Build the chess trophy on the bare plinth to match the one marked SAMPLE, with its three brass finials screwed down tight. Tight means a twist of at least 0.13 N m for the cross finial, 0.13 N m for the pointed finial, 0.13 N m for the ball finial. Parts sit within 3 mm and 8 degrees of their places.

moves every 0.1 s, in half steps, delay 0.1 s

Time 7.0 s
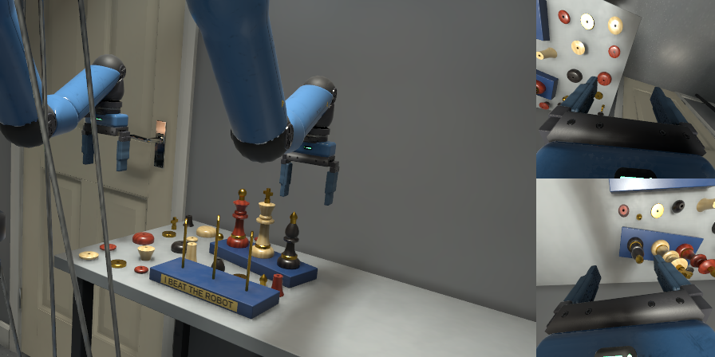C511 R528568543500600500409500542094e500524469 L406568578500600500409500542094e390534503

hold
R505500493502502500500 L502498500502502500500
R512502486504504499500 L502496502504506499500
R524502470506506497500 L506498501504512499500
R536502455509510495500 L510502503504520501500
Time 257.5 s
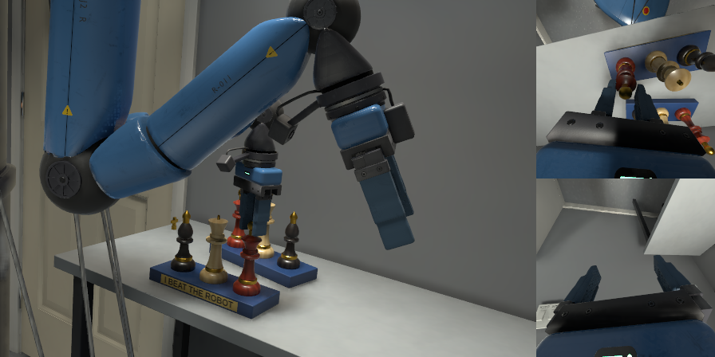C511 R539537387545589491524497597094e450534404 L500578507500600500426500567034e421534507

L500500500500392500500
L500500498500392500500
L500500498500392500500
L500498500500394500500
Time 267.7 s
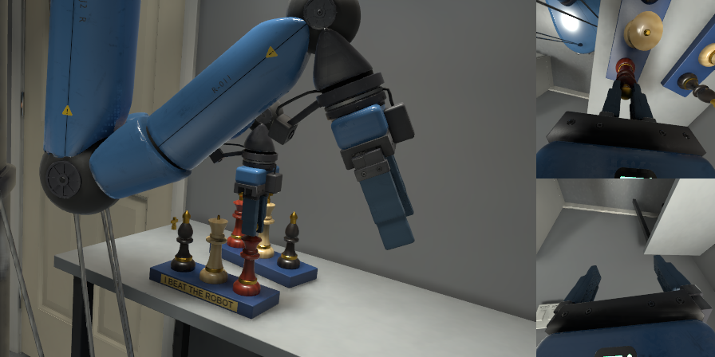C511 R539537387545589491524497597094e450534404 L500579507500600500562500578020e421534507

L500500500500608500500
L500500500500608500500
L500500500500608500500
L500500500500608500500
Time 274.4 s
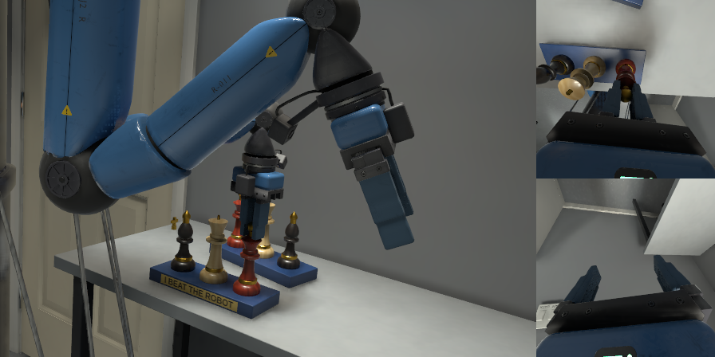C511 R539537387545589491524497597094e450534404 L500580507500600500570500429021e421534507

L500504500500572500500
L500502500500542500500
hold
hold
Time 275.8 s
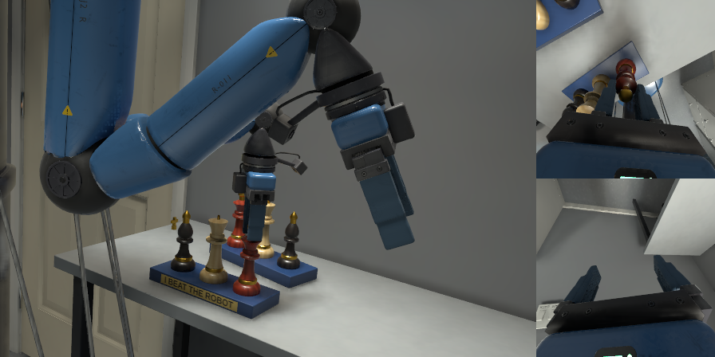C511 R539537387545589491524497597094e450534404 L500579507500600500524500403034e421534507

L503442506500498498500
L507444525499488494500
L512454547499478492500
L517468564501472490500
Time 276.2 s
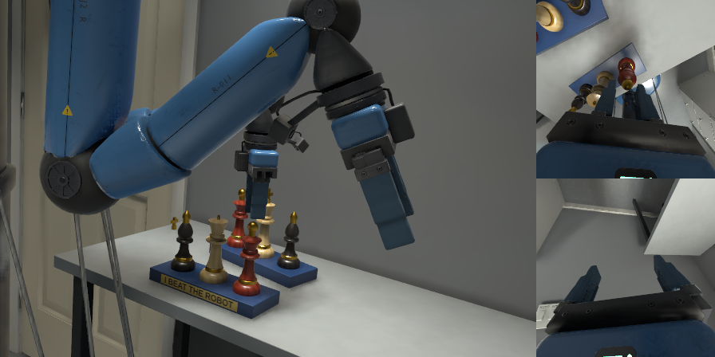C511 R539537387545589491524497597094e450534404 L501568509502600500528499404034e423534506

L519478578501466490500
L515484583501462490500
L513488583503462492500
L509494582503462494500
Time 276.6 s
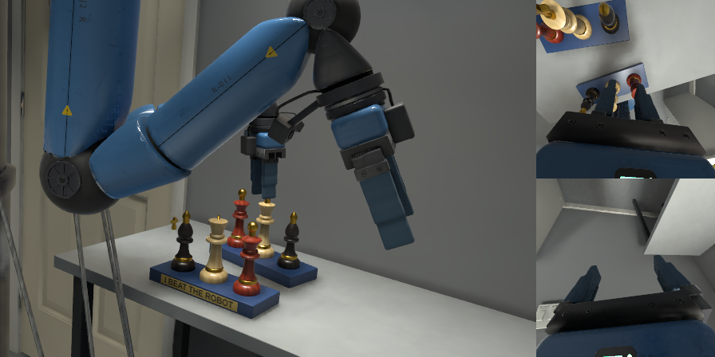C511 R539537387545589492524497597094e450534404 L504563525510599501551496414034e426534506

L505496580503462494500
L503498578503462494500
L499500579503462495507
L494502577503462495500
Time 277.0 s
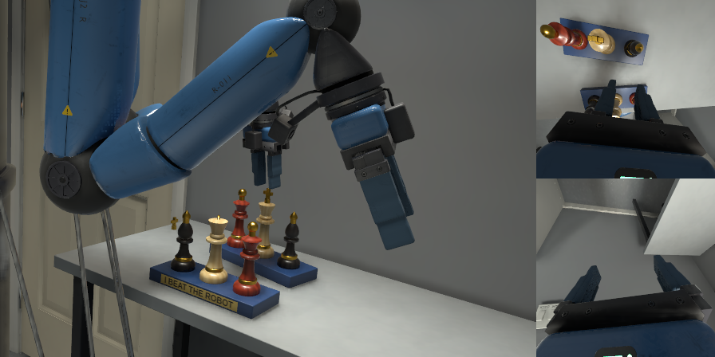C511 R539537387545589492524497597094e450534404 L505562545514599507576493435034e432534508

L492502574501462496500
L488506572501462496500
L484506573502460498500
L479508569502460498500
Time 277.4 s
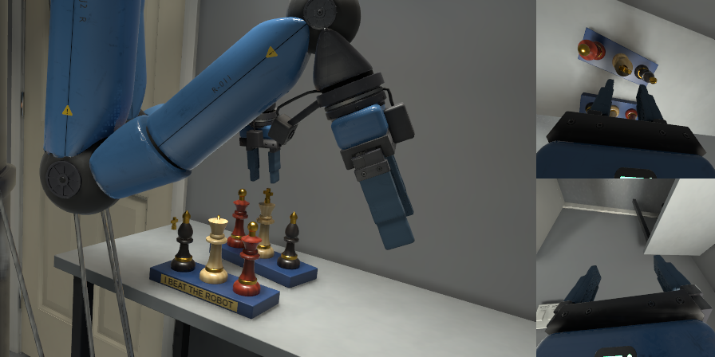C511 R539537387545589492524497597094e450534404 L503563562515598511591491459041e435534511

L477508568502462498500
L473508566500462498500
L469510565500462498500
L466512563500462498500
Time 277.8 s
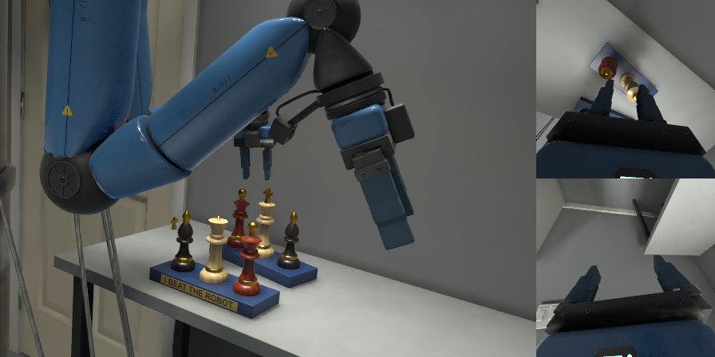C511 R539537387545589492524497597094e450534404 L498565577512598515599489488041e437533515

L464514559498462498500
L460516558498462498500
L458518558498462498500
L453520555498462498500
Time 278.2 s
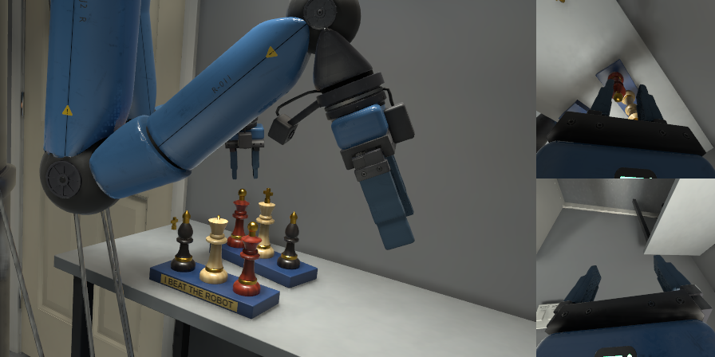C511 R539537387545589492524497597094e450534404 L489568590509598516598488517041e438532520

L449520551496462499500
L447522552496462499500
L444526550496462501500
L440528547494462501500
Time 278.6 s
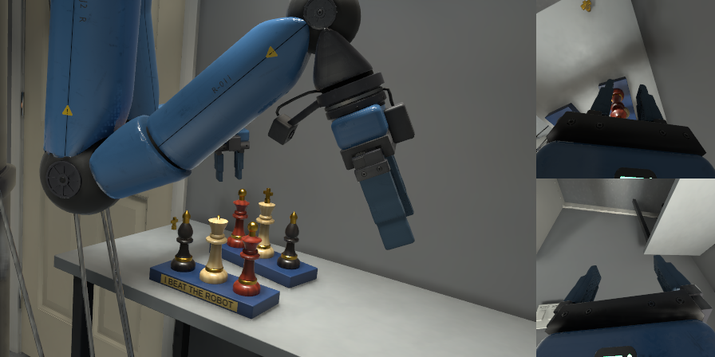C511 R539537387545589492524497597094e450534404 L478573602506599515588488545041e438532525

L438530545494462499500
L435536543494462499500
L433540541494462499500
L429546540492464501500
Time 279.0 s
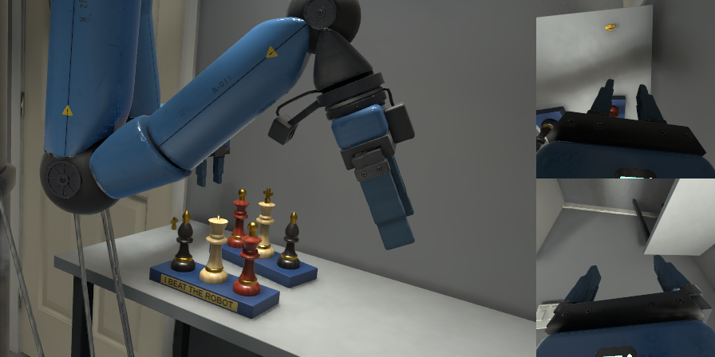C511 R539537387545589492524497597094e450534404 L464581612503599511571490570041e436530531

L429554538490464501500
L434562531490468501500
L445566524490474501500
L462562515494482501500
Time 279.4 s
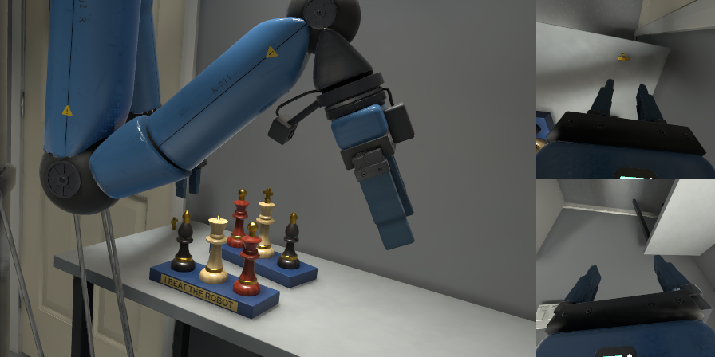C511 R539537387545589492524497597094e450534404 L449594620501600503551497586041e434527540

L477552507496488501500
L490536501
L498524500
L500512500500500502500
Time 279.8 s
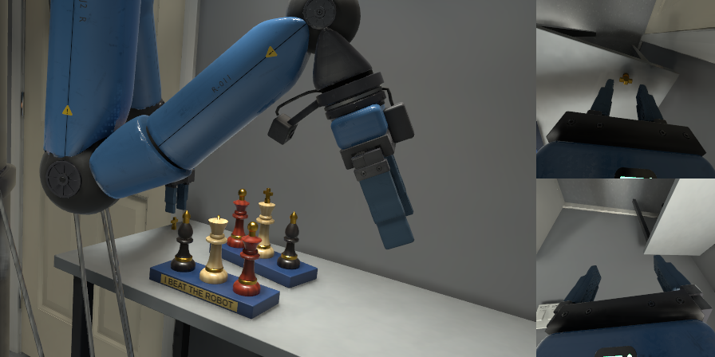C511 R539537387545589491524497597094e450534404 L444604621500600500544500590041e434526544

hold
L500500500500500500500
hold
hold
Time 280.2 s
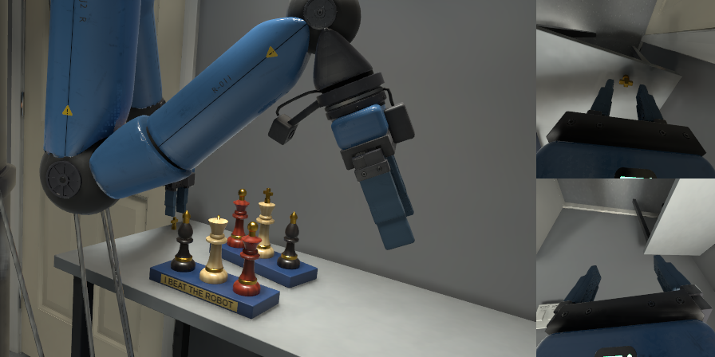C511 R539537387545589491524497597094e450534404 L444605621500600500544500590041e434525545

L498508502
L498518502500498500500
L498526502
L498532500
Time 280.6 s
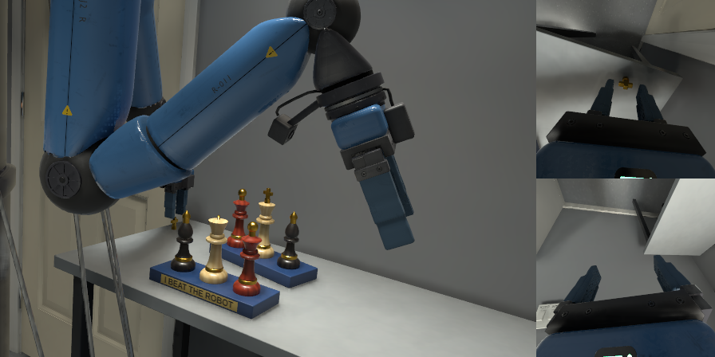C511 R539537387545589491524497597094e450534404 L444608621500600500543500590041e434525547

L500528500
L500516500500500500460
L500508500
hold
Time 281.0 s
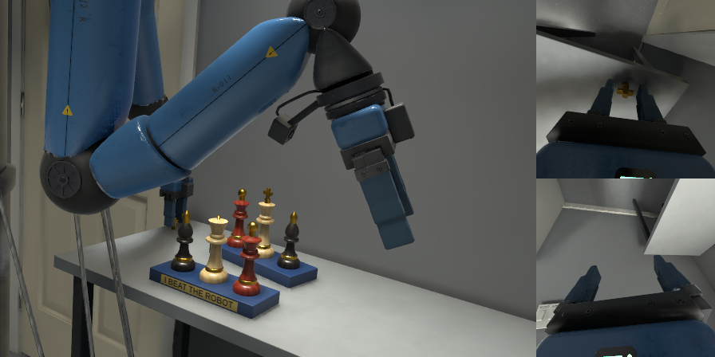C511 R539537387545589491524497597094e450534404 L444613622500600500543500590041e434523549

hold
hold
hold
hold
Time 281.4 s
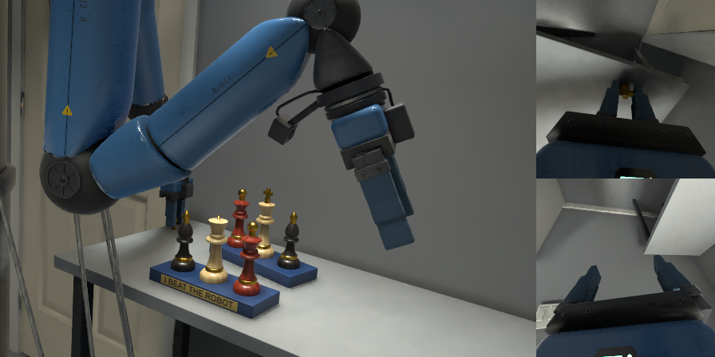C511 R539537387545589491524497597094e450534404 L444613622500600500543500590025e434523549

hold
hold
L500488500
L500472498
L505448493500496500500
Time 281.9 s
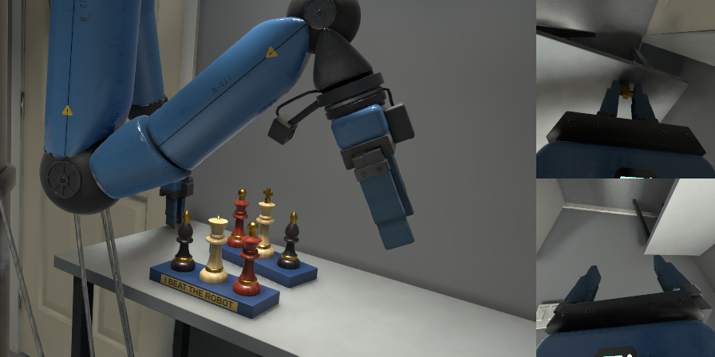C511 R539537387545589491524497597094e450534404 L444611622500600500543500590025e434524547

L513426488500492500500
L524416472500486500500
L537414459500480500500
L547420445498472500500
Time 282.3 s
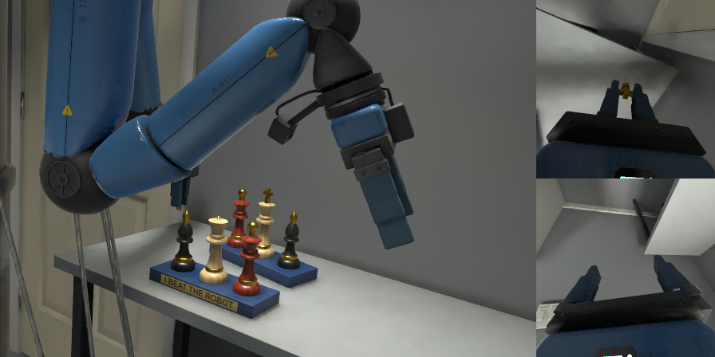C511 R539537387545589491524497597094e450534404 L449593616500600501534499594025e434529537

L554432436498466500500
L555444428498464498500
L554452424498462498500
L552460422498462500500
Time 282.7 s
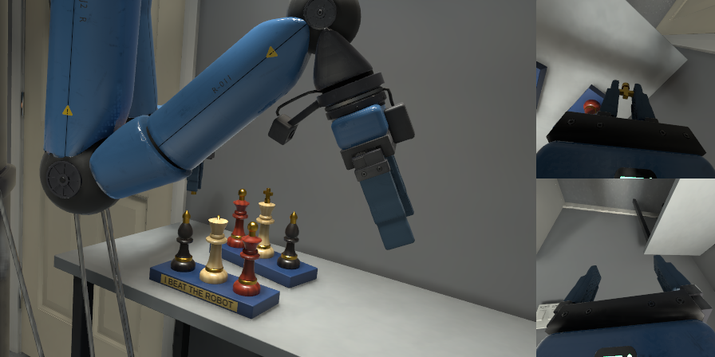C511 R539537387545589491524497597094e450534404 L459581603500600501511499599025e435531528

L548466421498462500500
L543472419498462498500
L541476418498462498500
L539478416500462500500
